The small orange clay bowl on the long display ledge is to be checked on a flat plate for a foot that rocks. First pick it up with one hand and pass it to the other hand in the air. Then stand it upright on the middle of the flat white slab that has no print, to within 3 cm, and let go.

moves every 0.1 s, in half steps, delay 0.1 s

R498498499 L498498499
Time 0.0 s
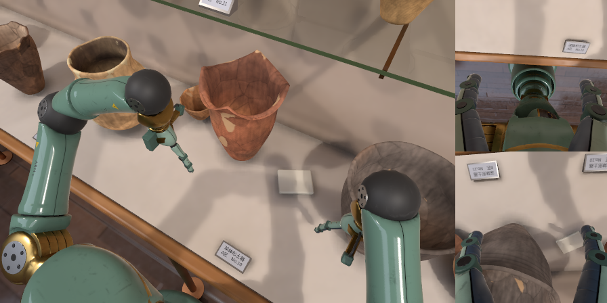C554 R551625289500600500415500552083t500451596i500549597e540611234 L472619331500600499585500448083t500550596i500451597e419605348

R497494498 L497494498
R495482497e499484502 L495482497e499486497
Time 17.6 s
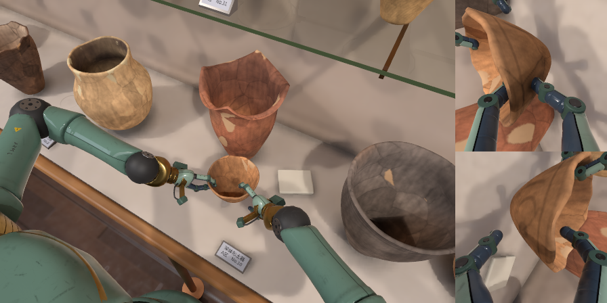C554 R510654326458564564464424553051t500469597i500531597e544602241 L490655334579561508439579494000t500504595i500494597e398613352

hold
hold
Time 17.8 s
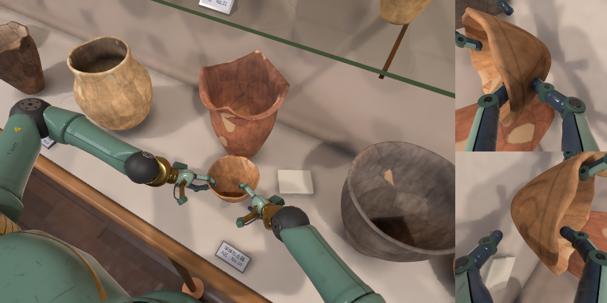C554 R510655326458564564464424554051t500469597i500531597e544603242 L490655334579561508439579494000t500504595i500494597e398613352

hold
Rt500504500i500495500
hold
Ri500495500
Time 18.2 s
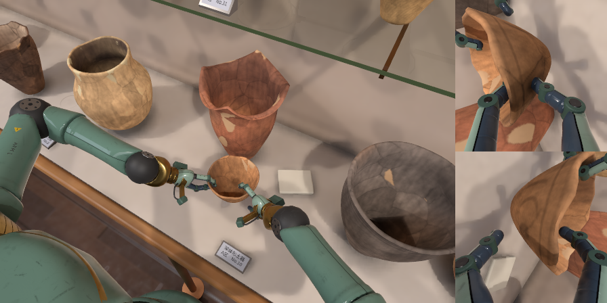C554 R510654326458564564464424554047t500471597i500529597e544603242 L490655334579561508439579494000t500504595i500494597e398613352

Rt500503500i500495500
Rt500504500i500495500
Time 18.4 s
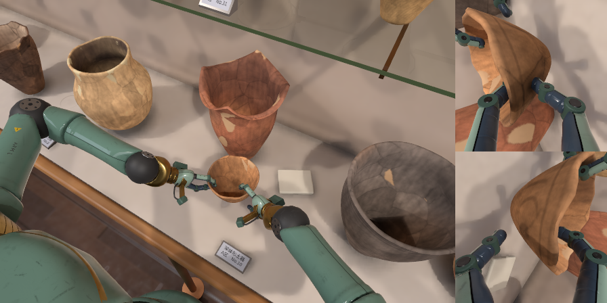C554 R510654326458564564464424553043t500473597i500526597e544603242 L490655334579561508439579494000t500504595i500494597e398613352

Rt500505500i500495500
Rt500505500i500495500
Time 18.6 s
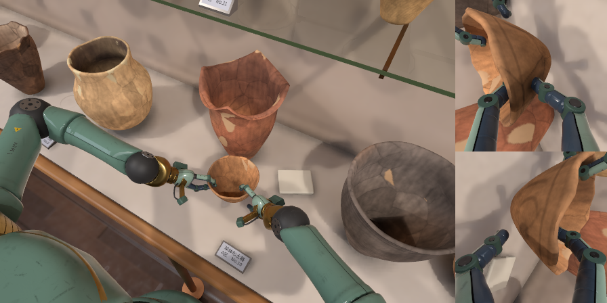C554 R510654326458564564464424553037t500475597i500523597e544603242 L490655334579561508439579494000t500504595i500494597e398613352

Rt500505500i500495500
Rt500505500i500495500
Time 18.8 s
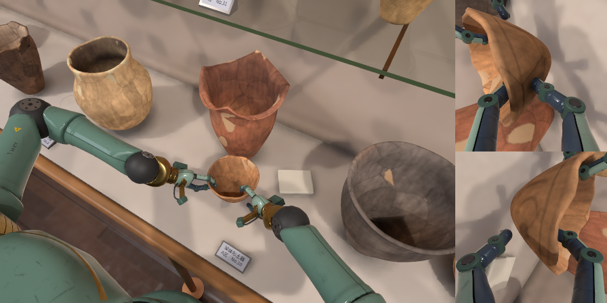C554 R510654326458564564464424554031t500478597i500520597e544603242 L490655334579561508439579494000t500504595i500494597e398613352

Rt500506500i500495500
Rt500506500i500495500
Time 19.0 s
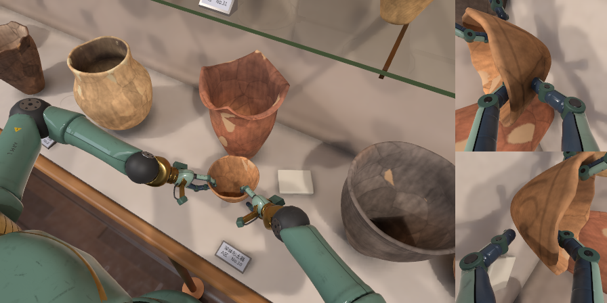C554 R510654326458564564464424554025t500482597i500517597e544603242 L490655334579561508439579494000t500504595i500494597e398613352

Rt500506500i500495500
Rt500506500i500495500 Li500533465
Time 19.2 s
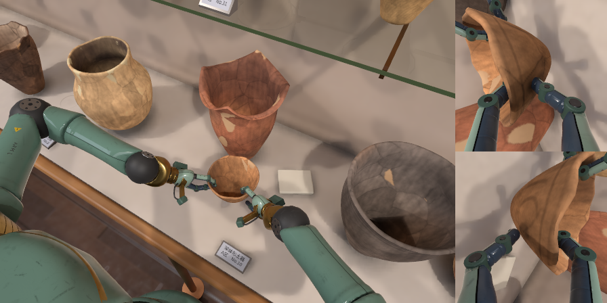C554 R510654326458564564464424554018t500485597i500514597e544603242 L490655334579561508439579494000t500504595i500494597e398613352

Rt500506500i500495500
Rt500506500i500495500
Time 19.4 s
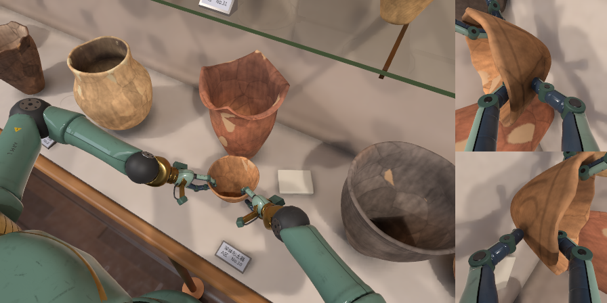C554 R510654326458564564464424554012t500489597i500512597e544603242 L490655334579561508439579494000t500504595i500494597e398613352

Rt500506500i500495500
Rt500506500i500495500
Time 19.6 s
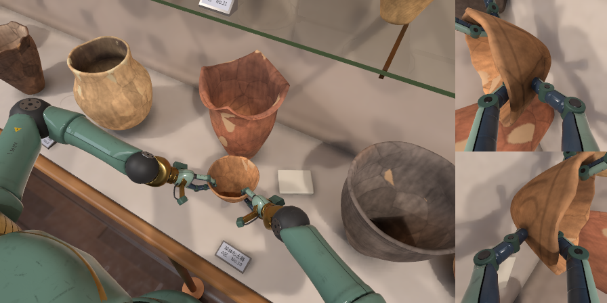C554 R510654326458564564464424554006t500492597i500509597e544603242 L490655334579561508439579494000t500504595i500494597e398613352

Rt500506497i500492496
Rt500515490i500478486
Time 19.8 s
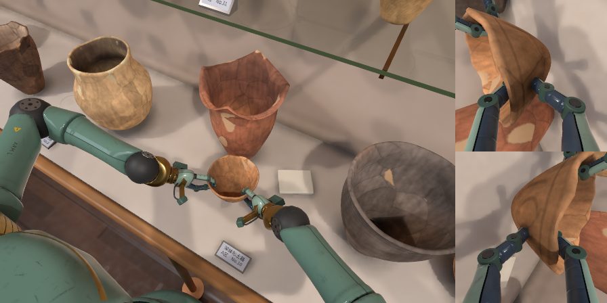C554 R510654326458564564464424554004t500494598i500509598e544603242 L490655334579561508439579494000t500504595i500494597e398613352

Rt500523482i500468473
Rt500523482i500467471 Lt500481488i500533464
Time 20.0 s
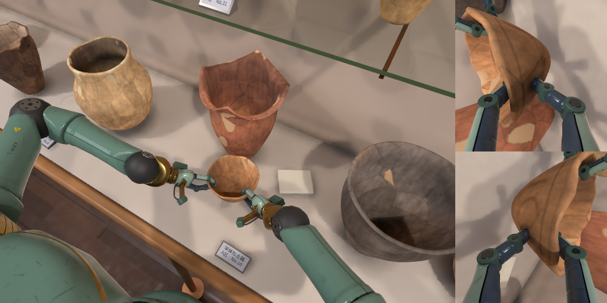C554 R510655326458565564464424554001t500496596i500507596e544603242 L490655334579561508439579494000t500504595i500494596e398613352

hold
Rt500521485i500467471
